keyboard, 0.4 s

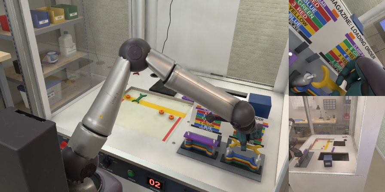R 370 600 703, 23 97 -8, 47 -4 88, 4, tips 17 33 107, 18 58 108, 7 45 63, -10 43 56, -22 41 51. Base. Camera 693, 0 49 87, 100 -1 0

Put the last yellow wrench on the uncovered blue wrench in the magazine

> a1 f38 s1 i1 j2 x4
